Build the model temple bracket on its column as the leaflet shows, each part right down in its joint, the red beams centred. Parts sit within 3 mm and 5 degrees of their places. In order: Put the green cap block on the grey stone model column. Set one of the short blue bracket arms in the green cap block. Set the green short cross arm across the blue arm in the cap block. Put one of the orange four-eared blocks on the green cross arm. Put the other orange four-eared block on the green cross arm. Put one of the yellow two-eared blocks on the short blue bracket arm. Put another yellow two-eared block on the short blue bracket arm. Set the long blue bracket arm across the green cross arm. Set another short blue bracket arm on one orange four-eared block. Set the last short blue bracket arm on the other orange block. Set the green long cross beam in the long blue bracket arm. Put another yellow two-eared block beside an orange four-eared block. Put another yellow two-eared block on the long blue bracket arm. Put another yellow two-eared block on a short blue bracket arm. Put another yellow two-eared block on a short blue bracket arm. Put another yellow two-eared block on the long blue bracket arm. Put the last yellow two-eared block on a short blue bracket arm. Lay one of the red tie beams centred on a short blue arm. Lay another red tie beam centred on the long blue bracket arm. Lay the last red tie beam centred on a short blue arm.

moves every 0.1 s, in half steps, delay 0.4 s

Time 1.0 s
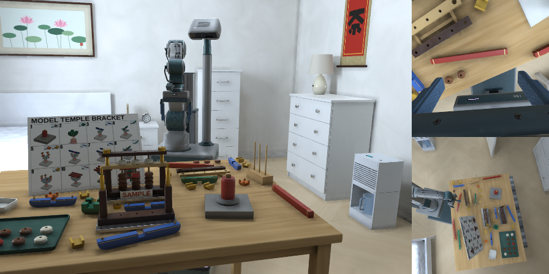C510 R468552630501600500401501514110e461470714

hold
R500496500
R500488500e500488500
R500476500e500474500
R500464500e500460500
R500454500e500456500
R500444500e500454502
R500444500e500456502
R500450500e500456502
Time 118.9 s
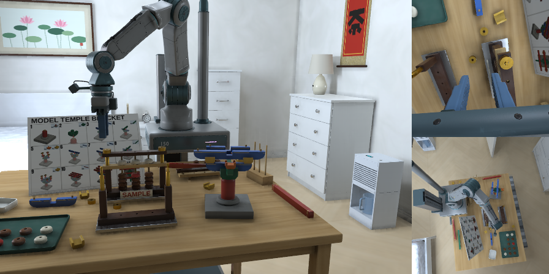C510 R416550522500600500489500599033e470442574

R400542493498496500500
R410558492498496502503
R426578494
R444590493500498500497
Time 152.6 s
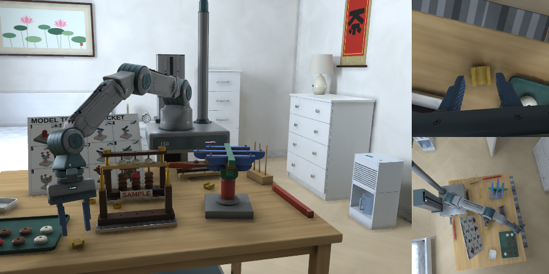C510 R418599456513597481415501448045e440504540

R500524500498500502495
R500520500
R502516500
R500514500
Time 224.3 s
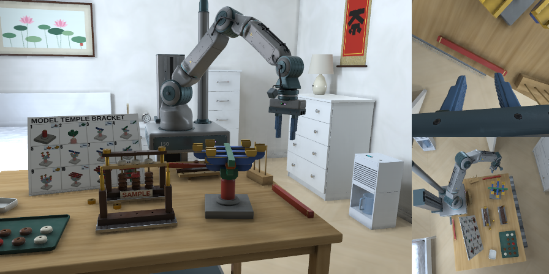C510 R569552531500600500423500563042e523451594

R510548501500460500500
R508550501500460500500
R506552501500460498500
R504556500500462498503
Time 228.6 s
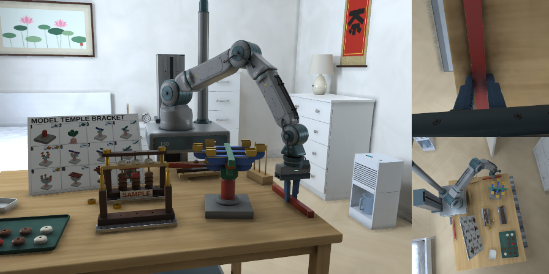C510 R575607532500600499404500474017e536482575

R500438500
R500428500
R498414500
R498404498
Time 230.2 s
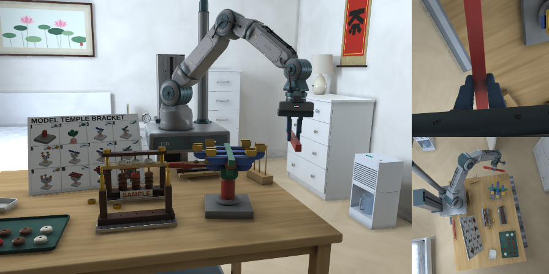C510 R574552531500600499401500516017e523453590

R458474478500540500500
R456480476500538500500
R452488474500538500500
R454496474500538500500
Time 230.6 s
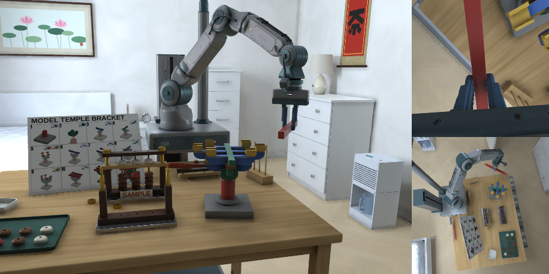C510 R568543527500600500409500542017e520450592

R454500474500538500500
R452500476500538500500
R450500474500538500500
R448500471500538500500
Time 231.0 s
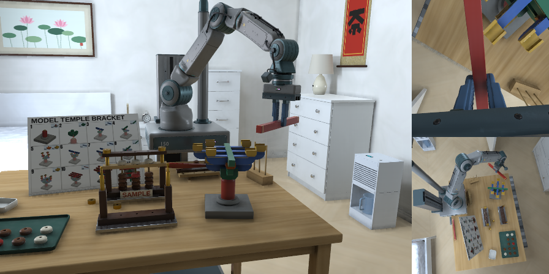C510 R559539522500600500425500566017e517448592

R448502471500538500500
R446502471500538500500
R444502469500538500500e499504490
R441502467500538500500e499506488
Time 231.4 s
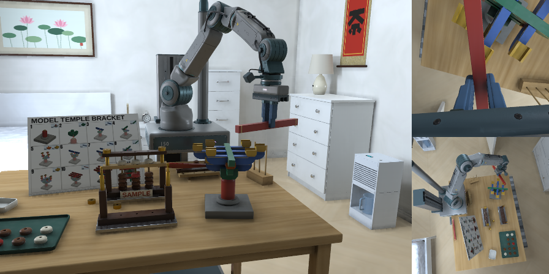C510 R550539517500600500445500584017e515447591

R439506467500538502500e495506484
R435510464500538502500
R435516464498534500500
R441522467498528500500
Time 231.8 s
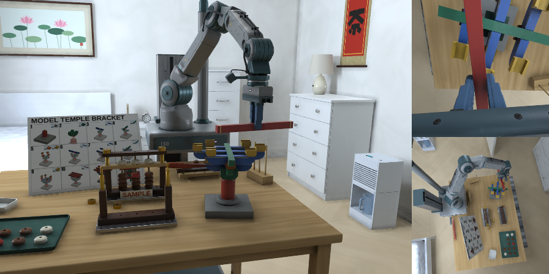C510 R538540510500600500470500595017e513447588

R452528474500516500500
R468534481
R483532490
R494526497
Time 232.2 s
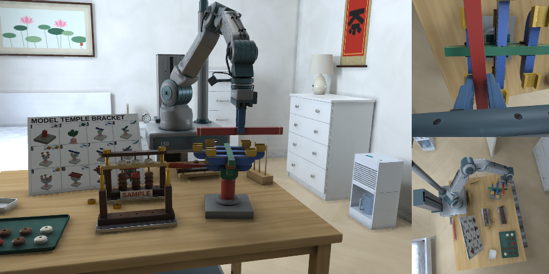C510 R525542503500600500495500600017e512449584

R500514500
R500506500
hold
hold
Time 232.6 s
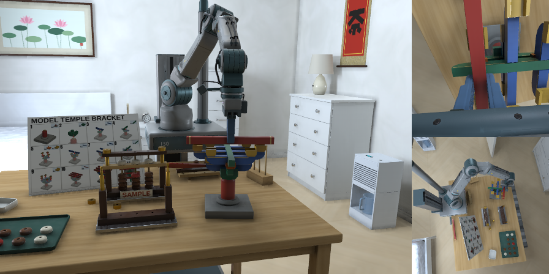C510 R519549500500600500499500600017e511451579

R504500500
R504504500498500502500
R504506500
R502506500
R500506500
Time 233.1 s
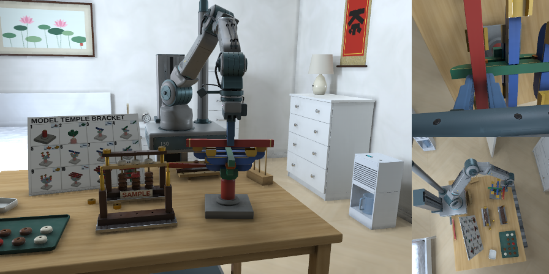C510 R519550500500600500499500600017e511452579

R500506500
R500508502
R500508500
R498508500
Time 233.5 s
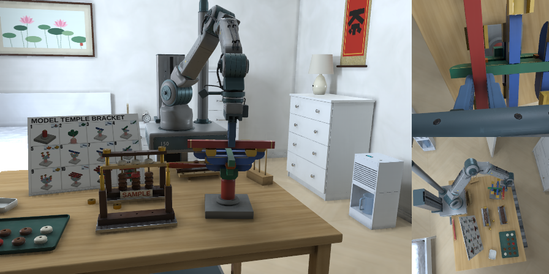C510 R520551500499600499499501600017e512452579

R498506500
R500504500
R500504500
hold
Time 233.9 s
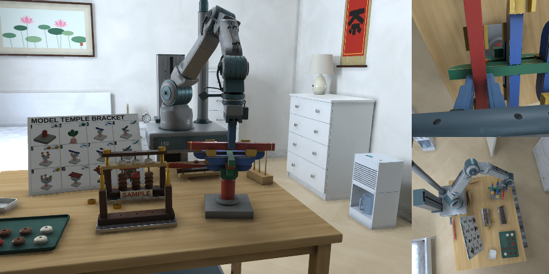C510 R520553500499600499499501600017e512453578

hold
hold
hold
R500502500500500500514
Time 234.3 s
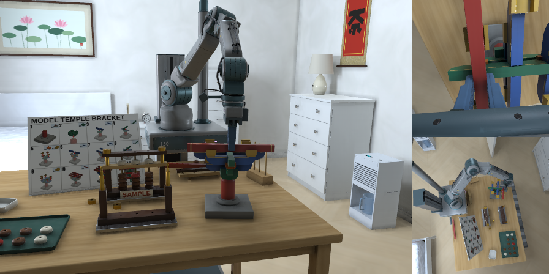C510 R520554500499600499499501600017e512453578

hold
R500500500
hold
hold
hold
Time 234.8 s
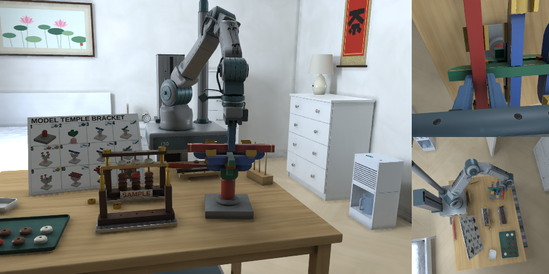C510 R520554500499600499499501600031e512453578

R500488500
R498474500
R498460500
R498450502
R494438503
R483432511
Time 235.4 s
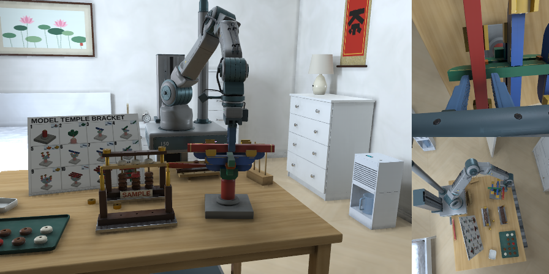C510 R520554500499600499499501600031e512453578

R458438520
R433452532502498500500
R414468545
R405480550500498500500
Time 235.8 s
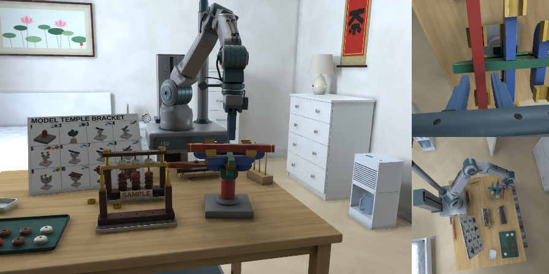C510 R519544500499600499499501600031e510449581

R401486552500498500500
R401488552500496500504
R401490552
R403490552502498500497
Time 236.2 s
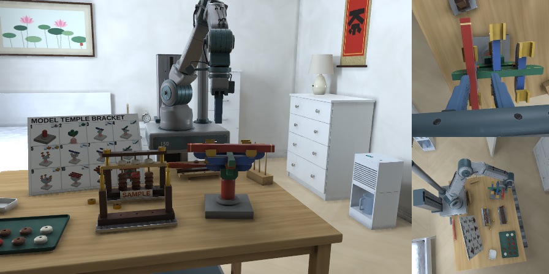C510 R508534506499600500498500600031e502441588

R401488550502498500500
R401490550502496500500
R401490552
R401490554500496502500
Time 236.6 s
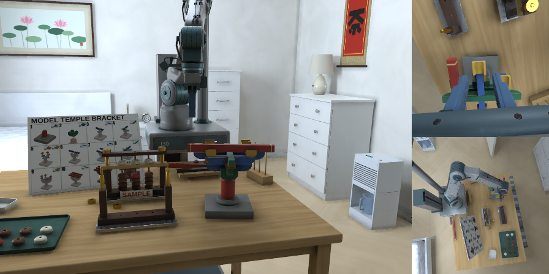C510 R488531517500600499496501600035e490433597

R403490554
R405490556500498500500
R406490560500498500505
R408492566502496500500
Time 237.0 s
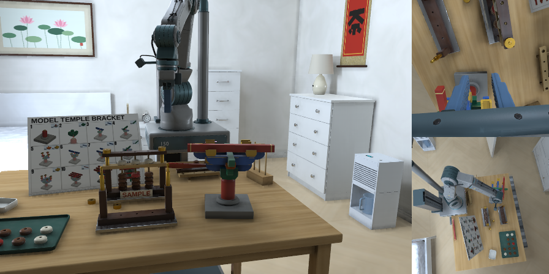C510 R468529528500600500494500600032e479429605

R410492568502496500500
R412494569502496500500
R416494571500496502500
R417494575500496502500e458502563
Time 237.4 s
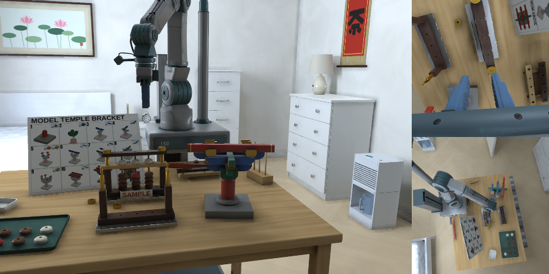C510 R448527540500600499492501600036e469426615

R421494579e458504569
R425494582502496500503
R430494584
R434496589500496500497
